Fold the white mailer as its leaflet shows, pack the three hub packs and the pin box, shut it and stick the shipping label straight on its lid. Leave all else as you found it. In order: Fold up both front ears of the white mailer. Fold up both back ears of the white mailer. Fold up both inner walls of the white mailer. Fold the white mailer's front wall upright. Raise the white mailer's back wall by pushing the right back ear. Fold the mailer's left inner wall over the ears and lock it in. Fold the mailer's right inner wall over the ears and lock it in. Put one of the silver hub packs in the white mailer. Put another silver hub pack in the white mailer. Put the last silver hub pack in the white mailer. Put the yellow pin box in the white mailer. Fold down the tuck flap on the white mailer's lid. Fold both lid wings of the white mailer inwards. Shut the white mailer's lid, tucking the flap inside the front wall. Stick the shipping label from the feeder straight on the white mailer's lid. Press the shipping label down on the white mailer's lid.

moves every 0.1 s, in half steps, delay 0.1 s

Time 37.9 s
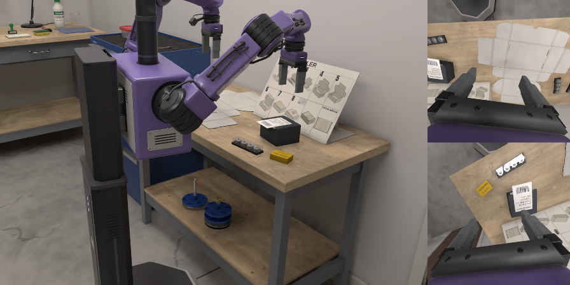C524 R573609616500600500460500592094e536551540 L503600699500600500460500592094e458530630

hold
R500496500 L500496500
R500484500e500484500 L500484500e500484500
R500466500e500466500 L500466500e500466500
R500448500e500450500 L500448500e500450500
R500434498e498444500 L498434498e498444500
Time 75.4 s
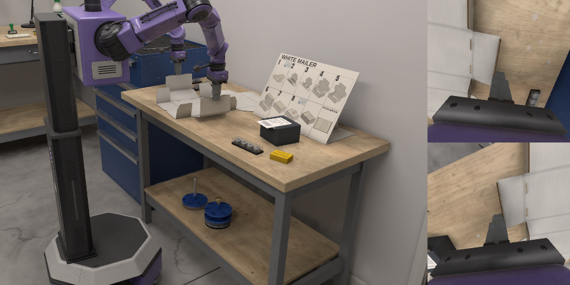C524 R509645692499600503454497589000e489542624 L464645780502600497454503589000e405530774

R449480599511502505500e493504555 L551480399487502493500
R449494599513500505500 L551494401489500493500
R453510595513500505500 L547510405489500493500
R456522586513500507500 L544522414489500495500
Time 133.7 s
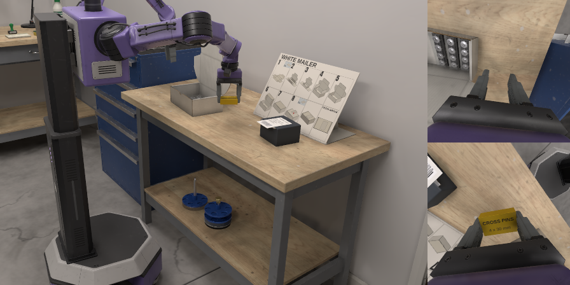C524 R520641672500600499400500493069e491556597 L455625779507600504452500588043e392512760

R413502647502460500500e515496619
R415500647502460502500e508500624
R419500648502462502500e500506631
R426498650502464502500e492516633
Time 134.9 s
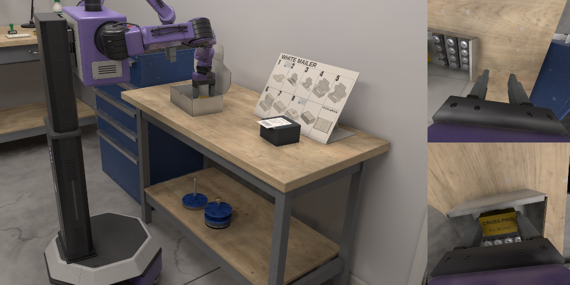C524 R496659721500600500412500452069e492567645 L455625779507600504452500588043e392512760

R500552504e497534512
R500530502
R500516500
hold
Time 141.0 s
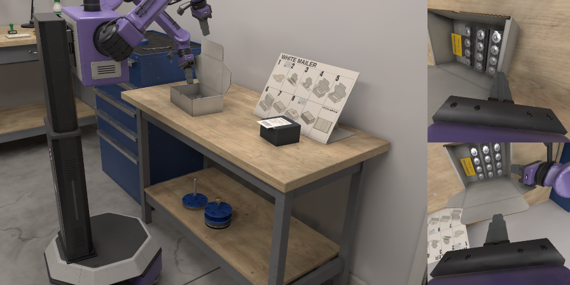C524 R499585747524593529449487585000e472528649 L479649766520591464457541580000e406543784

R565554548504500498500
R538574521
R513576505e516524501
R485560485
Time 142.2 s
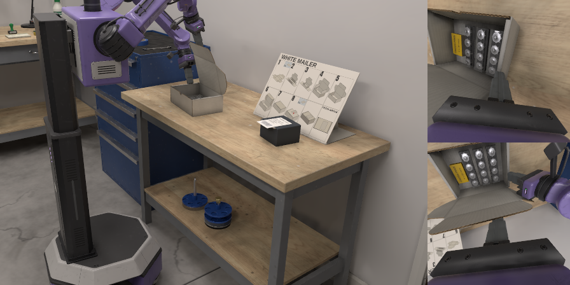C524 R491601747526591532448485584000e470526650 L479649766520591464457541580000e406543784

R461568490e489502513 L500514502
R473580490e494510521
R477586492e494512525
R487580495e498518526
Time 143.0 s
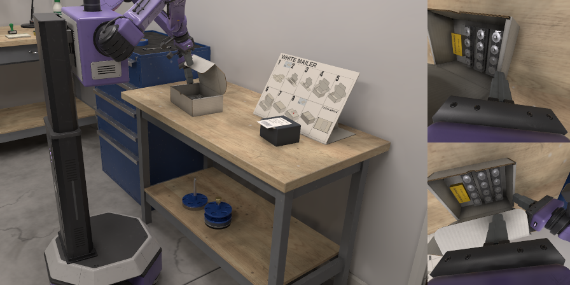C524 R481622744526591532448485584000e468528655 L479649766521591464457541580000e406543784

R553526525
R548518524
R542512518
R529508513
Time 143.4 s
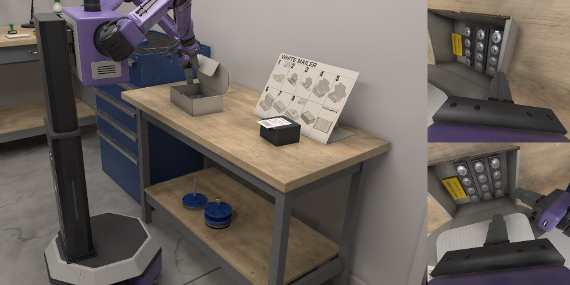C524 R487625747525591532448485584000e471534658 L479649766520591464457542580000e406543784

hold
hold
hold
hold
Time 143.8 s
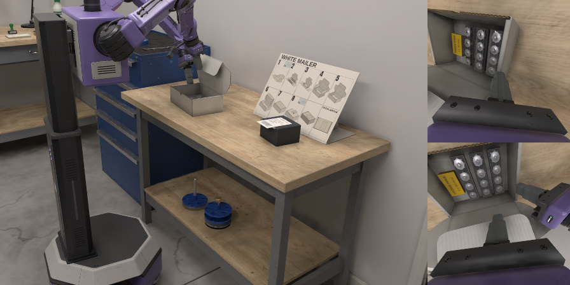C524 R491626749525591532448485584000e472536658 L479649766520591464457541580000e406543784

R487484487 L484488505
R473458470 L471464511504504502500
R490420453e496442440 L464442523514510501500
R518394438498498500500e512450416 L465432531524518500500
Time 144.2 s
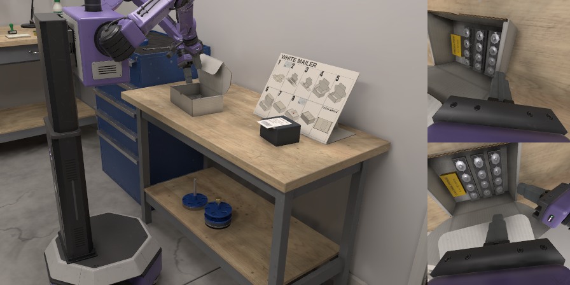C524 R489624748525592532448485584000e471533656 L477648767519591464457541581000e404541784

R557394426490492501500e534474408 L473438537532524501500
R581414422482482502500e542498416 L482450540536528503500
R589448425474472504500 L488460543538528502500
R588474432470466505500 L490464547538528500500
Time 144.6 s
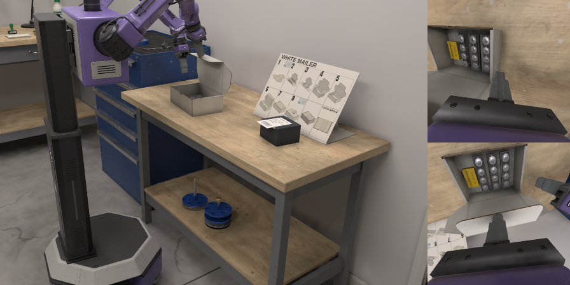C524 R495607736524593529445488583000e475527642 L472637773516596477468527591000e399531779

R582488434466464505500 L495462549536528501500
R585492438466464505500 L503460552536526501500
R606500450470468503500e531548507 L530466560532524501500
R631510466476474502500e531564527 L563472570528520501500
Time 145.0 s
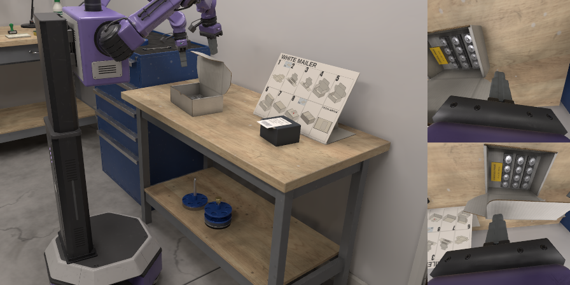C524 R507604726517597518431499573000e481532636 L471632780514599493481509598000e399524773

R644530489e529578548 L598484577518514500500
R635548505492494501500 L619496571
R591574512 L616504535
R543596508 L602506493
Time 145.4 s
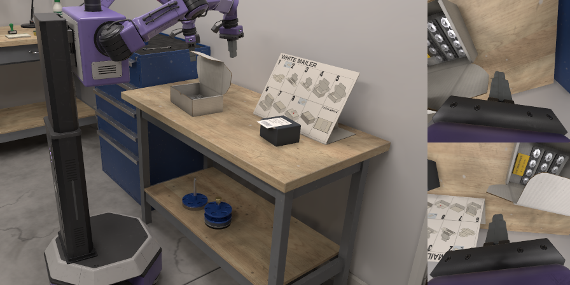C524 R531607721513599508422506562000e486543642 L484627793513599507493494600000e408529771

R500606500 L567506446
R477600490e515528489 L535504418
R452572480 L492504416
R435542472 L461504431e480458480
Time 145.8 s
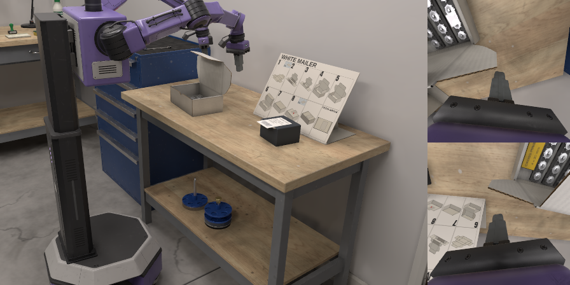C524 R535623722514599507422506562000e488552646 L498628788513599507493494600000e418536767

R431524472 L447512453e473460490
R437520476 L451518466e480474496
R460526484 L468526481e494492499
R481530492 L487530491
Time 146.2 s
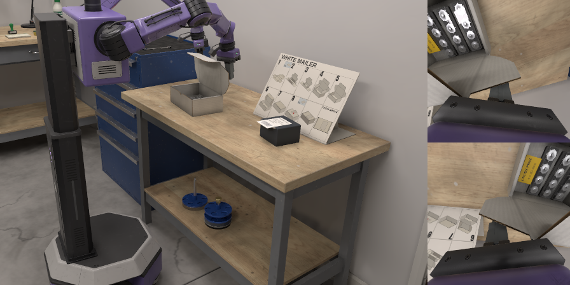C524 R524630717515599507422507562000e489548639 L491630779514599507492494600000e415529764

R498526498 L498524496
L500516500
hold
hold
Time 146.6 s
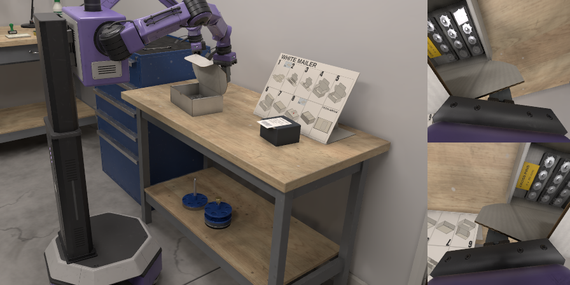C524 R522633716514599508422506562000e489548638 L489633777514599507493494600000e415529765

hold
R504508498500516500500 L498510502500484500500
R501508494502532502500 L494510503498466498500
R497510488504554504500 L488512501494446497500
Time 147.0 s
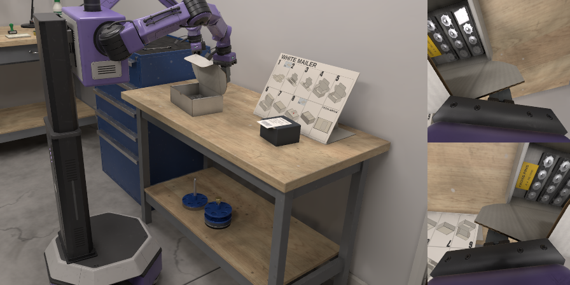C524 R522633716514599508424505565000e489548638 L489633777514599506489495599000e415529765

R493510487509570505500e490478501 L484512501492430497500
R489512485509580507500e488476501 L482512498489422495500
R487512487511582509500e488474501 L482514496489418495500
R483514490513582511500e486474503 L483514492486416495500
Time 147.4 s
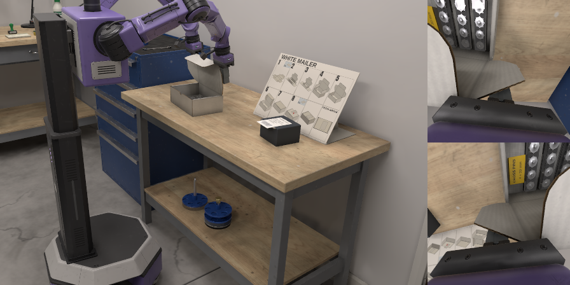C524 R520633714514599509454498589000e488544638 L486633777515599506452502588000e415527761

R479514492515582513500e486474503 L485516487484416496500
R478516498517582514500e488478501 L486518483477418494500
R474516502520580518500 L490518477473420494500
R473516509520576522500 L491518473471424495500
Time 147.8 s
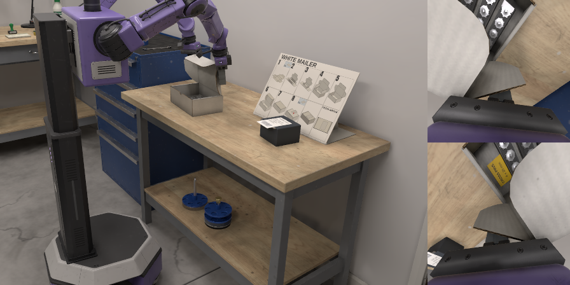C524 R516635713512598513500487599000e486540637 L483634775518598502418514555000e414524757

R471516511522572524500 L495516470470428497500
R473514513520562524500 L495516470470438497500
R473512511518550522500 L495514472472448499500
R474512504511532515500 L490514477480466500500
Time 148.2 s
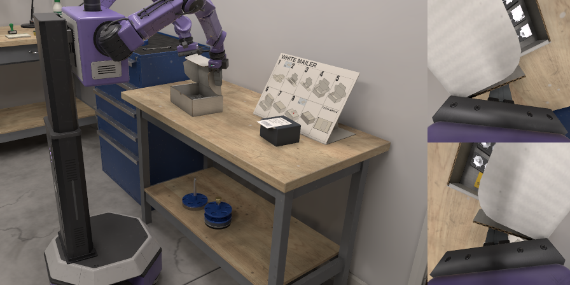C524 R512636714507597523541476588000e484537636 L482636770523597493404524516000e413523758

R471512495505516510500e499494492 L480516480
R467514487e497494494 L470518479
R460518482e495490494 L464520477
R456522480e490486499 L458524476
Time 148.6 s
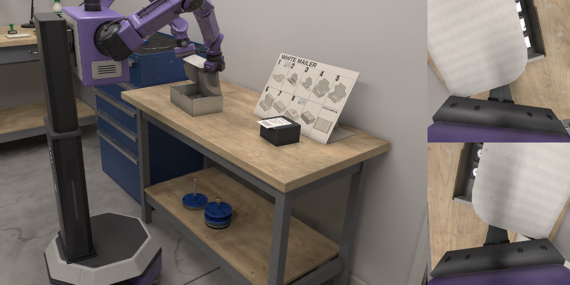C524 R507637713505596526551475583000e484535635 L478637767525596489403526504000e411522759

R454526476 L453528474
R452530476 L453532474
R454532476 L453534474
R458534480 L460538478
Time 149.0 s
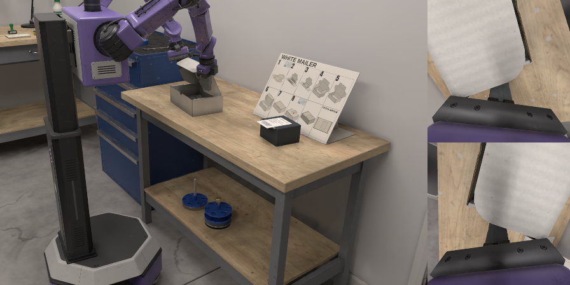C524 R499640709504596527551475582000e482532634 L471640763525596489403525504000e408520759

R464536483 L466538481
R475532488 L475534486
R483524494 L485526491
L494518497
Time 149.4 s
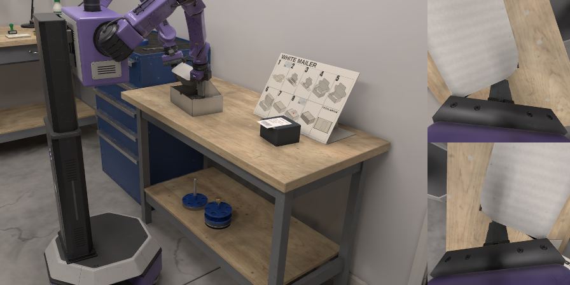C524 R493645706504596527551475582000e479530637 L465645759525596489403526504000e408520760

hold
R500506502
hold
hold
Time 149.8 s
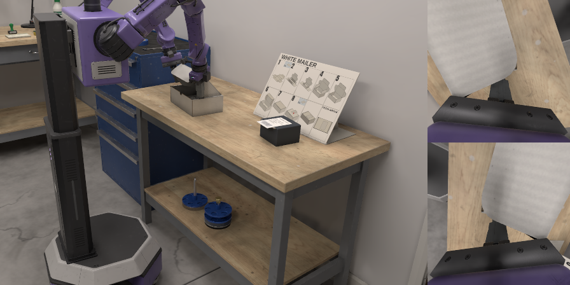C524 R493646705504596527551475582000e479529638 L464646759525596489403525504000e408521760

hold
R504504500492486497500 L487496495
R508504497487470493500e514514495 L471486489500500502500
R509504493483458490500e517518492 L448472481
R507504491483454490500e517520492 L433460476502500498500
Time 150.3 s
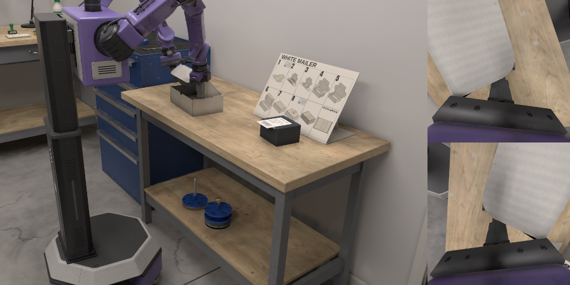C524 R493646705504597524545476586000e479530637 L462645758524596489403525504000e407520759

R507506491483452490500 L425452471
R505504493483452492500 L427452467502500498500
R505506493481452492500 L450454454502500498500
R506504495481452492500 L482460441
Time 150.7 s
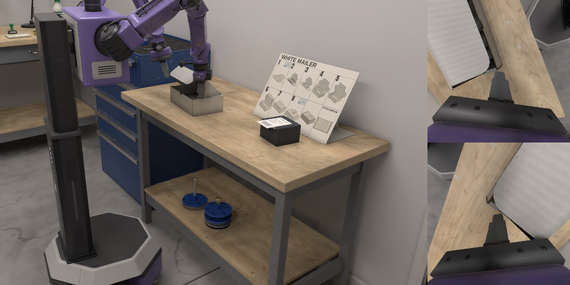C524 R494647703504598517519482597000e482533636 L450638753526596490404526504000e396511755

R507506493481450494500 L520468432502500498500
R508504495483450494500 L546478431
R506506495484450496500e513522505 L556484436500500498500
R504506496484454496500 L553492447
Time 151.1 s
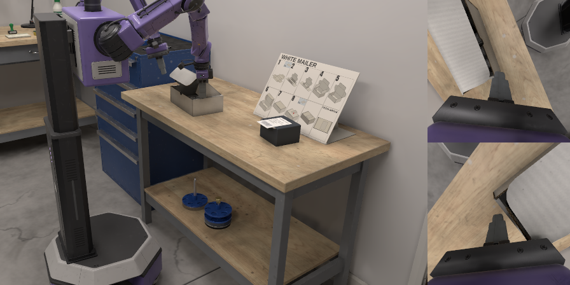C524 R495647702504599509490491599000e484535636 L451632743527596492404527504000e393507745

R502504498488468497500 L543512470
R500504498492482499500 L535534493
R498506500 L529544509
R496508500 L525542514
